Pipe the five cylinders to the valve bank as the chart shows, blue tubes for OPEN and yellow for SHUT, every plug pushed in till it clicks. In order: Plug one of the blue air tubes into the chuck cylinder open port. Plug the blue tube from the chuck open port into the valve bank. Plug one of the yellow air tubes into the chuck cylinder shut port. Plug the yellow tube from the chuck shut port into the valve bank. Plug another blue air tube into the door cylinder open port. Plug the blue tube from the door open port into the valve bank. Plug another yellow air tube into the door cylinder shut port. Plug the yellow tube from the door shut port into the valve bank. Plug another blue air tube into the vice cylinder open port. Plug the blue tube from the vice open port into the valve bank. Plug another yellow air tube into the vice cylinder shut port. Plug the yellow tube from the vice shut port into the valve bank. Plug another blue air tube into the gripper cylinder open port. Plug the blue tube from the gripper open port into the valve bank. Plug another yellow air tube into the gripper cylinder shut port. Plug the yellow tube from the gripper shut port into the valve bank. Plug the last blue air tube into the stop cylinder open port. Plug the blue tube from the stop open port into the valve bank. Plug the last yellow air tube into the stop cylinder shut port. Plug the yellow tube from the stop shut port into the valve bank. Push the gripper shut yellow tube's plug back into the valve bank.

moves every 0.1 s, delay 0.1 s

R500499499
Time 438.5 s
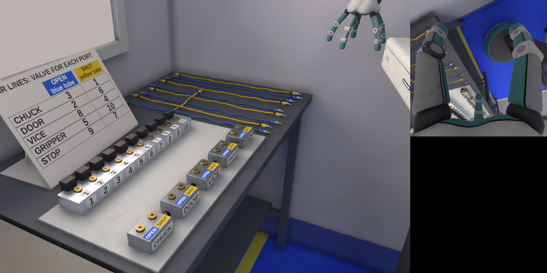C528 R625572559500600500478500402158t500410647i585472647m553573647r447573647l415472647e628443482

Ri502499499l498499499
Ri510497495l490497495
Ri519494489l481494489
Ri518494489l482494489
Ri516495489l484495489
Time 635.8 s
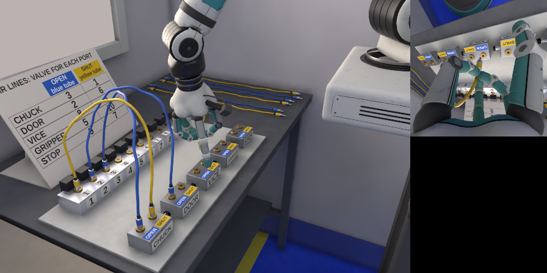C528 R492604443512597519402509516000t500491634i590471645m505503631r495508632l411471645e549461442

R474514473500525500500
R482515482500518501500
R492516491499509501500
R498515497499503500500
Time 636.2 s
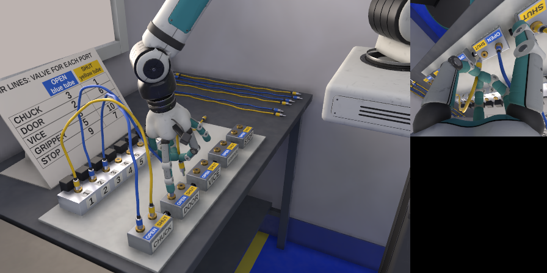C528 R482611432518597514412509547000t500491634i590471645m505503631r495508632l411471645e538472436

R500508500
R501502500
hold
hold
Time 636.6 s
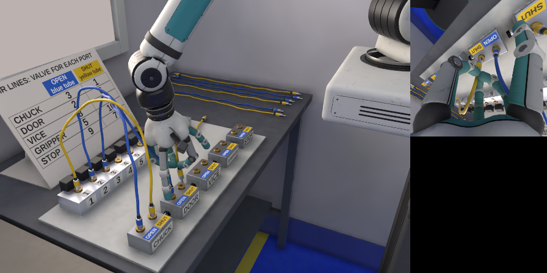C528 R481614431518597513413510549000t500491634i590471645m505503631r495508632l411471645e535475436

hold
hold
hold
R502498501
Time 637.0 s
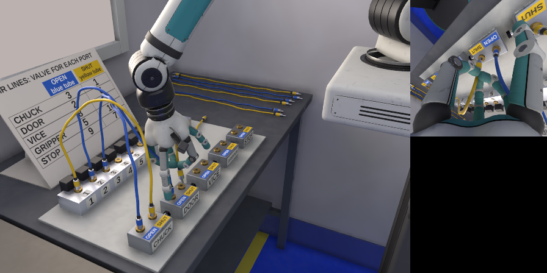C528 R481614431518597513413510548000t500491634i590471645m505503631r495508632l411471645e535475436

R502498502
hold
hold
hold
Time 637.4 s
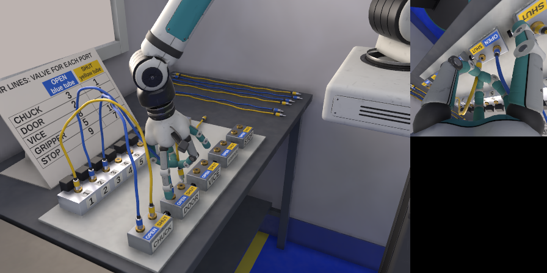C528 R482614432518597513413510548000t500491634i590471645m505503631r495508632l411471645e535475436

hold
R503501500504499509500
R505504500507499516500
R506504499506499513500
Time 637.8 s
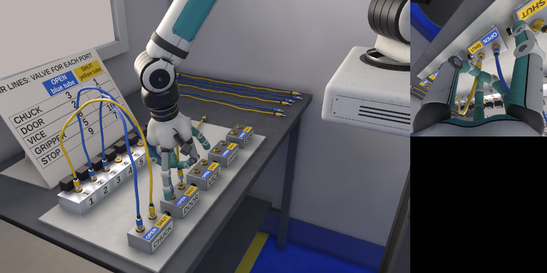C528 R482615432509598517412500548000t500491634i590471645m505503631r495508632l411471646e537474435

R504504500503499508500
R501504500
R501504501501500501500
R501504501
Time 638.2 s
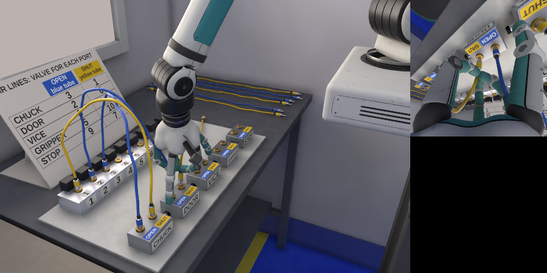C528 R482617432499598521412489547000t500491634i590471645m505503631r495508632l411471646e539472433

R502504501
R502505500
R502506500
hold
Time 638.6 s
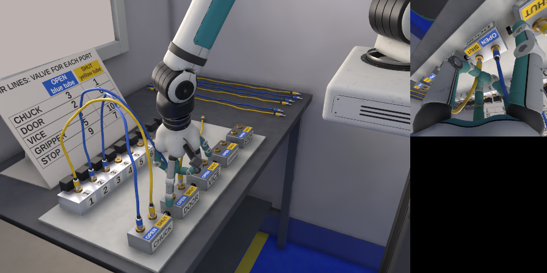C528 R482619432499598522412488547000t500491633i590471645m505503630r495508631l411471646e538473432

R502505501
hold
hold
R502501501
R502497501
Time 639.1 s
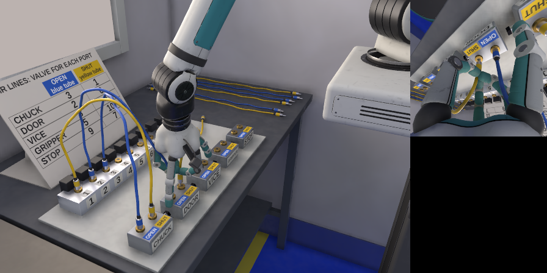C528 R482619432499598522412488547000t500491633i590471645m505503630r495508631l411471645e538473432

R502495501
R502492501
R502490501
R502491501
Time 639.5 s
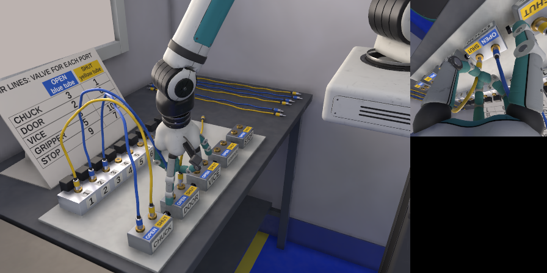C528 R482617432499598522412489547000t500491634i590471645m505503630r495508631l411471646e539471433

R501494500
hold
R501498500
hold
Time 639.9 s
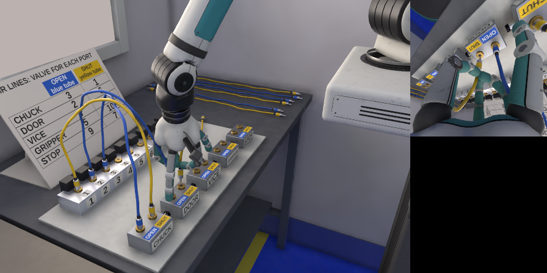C528 R482615432499598522412489547000t500491634i590471645m505503630r495508631l411471646e541470433

hold
hold
R501503501501492499500
R501506502502486498500
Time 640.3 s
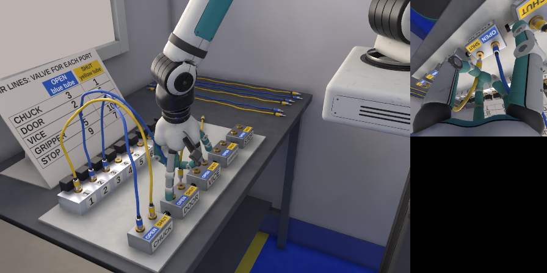C528 R482615432499598522412489545000t500491634i590471645m505503630r495508631l411471645e541470433

R501506501502490499500
R501505501
R502505501
R501505501500500500500
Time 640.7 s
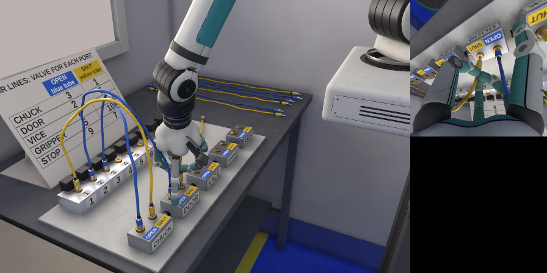C528 R482618433498597524407489534000t500491634i590471645m505503630r495508631l411471646e539472432

R501505500
R502505500
R502504501
R502503501
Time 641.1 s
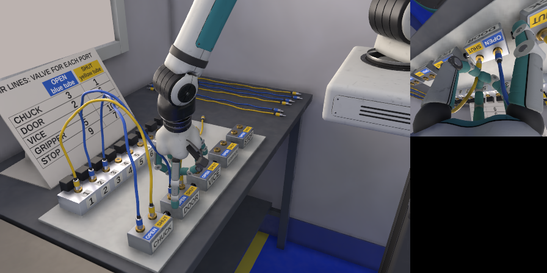C528 R482619432497597524407489534000t500491634i590471645m505503630r495508631l411471646e538473432

hold
hold
R503504501
R503507501
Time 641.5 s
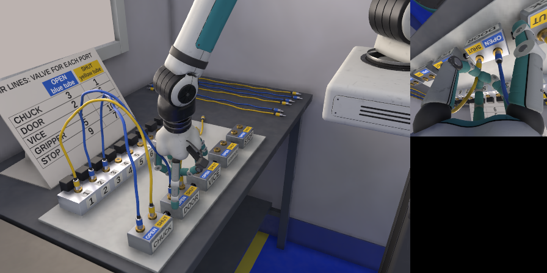C528 R482620432497597524407489534000t500491634i590471645m505503630r495508631l411471645e538473432

R502509501
R502510501
R503511501
R503511501
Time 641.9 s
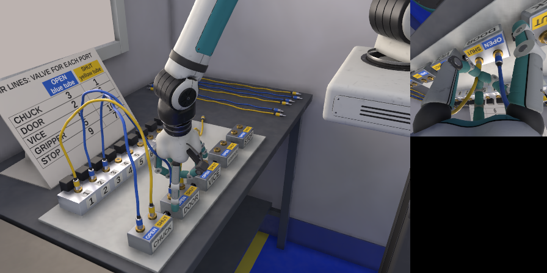C528 R482622432497597524407489534000t500491633i590471645m505503630r495508631l411471646e537475431

R503509501t500517485
hold
R503507501500500499500
hold
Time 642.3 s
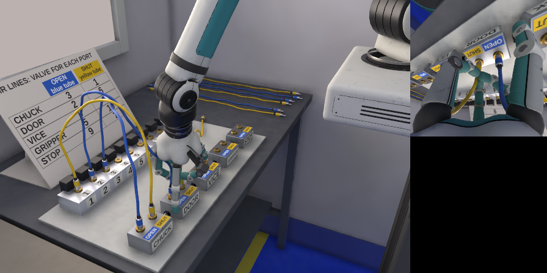C528 R482623432497597524407489534000t500491633i590471645m505503629r495508630l411471646e536475431

hold
R502504502
R502500502
R502497501
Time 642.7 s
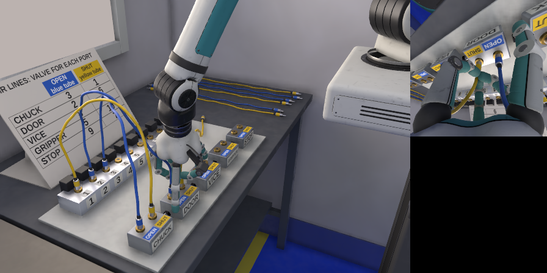C528 R482622432498597523407489534000t500491633i590471645m505503629r495508631l411471646e536475431

R501496501
R501497501
R501497501
hold
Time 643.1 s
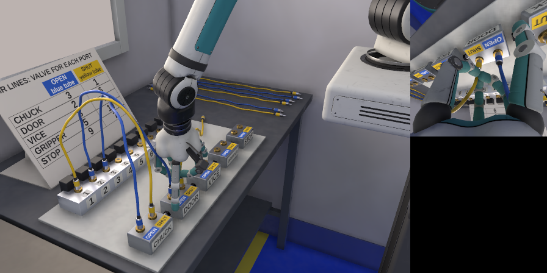C528 R482621432498597524406490534000t500491634i590471645m505503630r495508631l411471646e537474432

Rt500517484
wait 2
Rt500514486i502499499m492493492r507488490l498499499
R502497500t500504492i511496494m498502497r501496495l489496493
R502496500t500492497i518494488m505511501r494506500l487496492
R501494501499500500500t500487499i517495488m508515502r492509501l481494487
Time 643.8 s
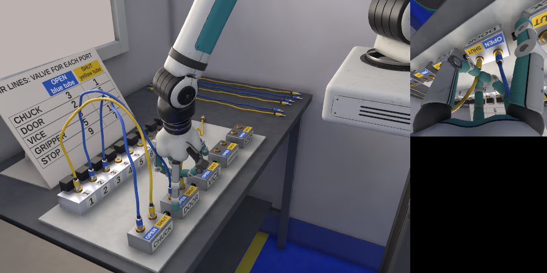C528 R482621432498597524406490534002t500490633i596469642m505504629r495509631l405469642e537474432

R502488505495500501500t500486501i512496491r492510501l485495489
R504485509491501502500t500493501i507498495r496506501l490497492
R507484515487501502500t500499501i505498496r499502501
R508484519484500501500i502499498
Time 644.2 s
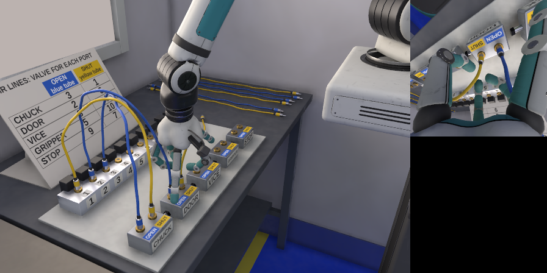C528 R483616435496599514407491535029t500477632i612464630m513517632r487518632l389464630e540470436

R509483522483500502500
R513478529485501503500l499500499
R519472538488502502500
R522471544495508500500
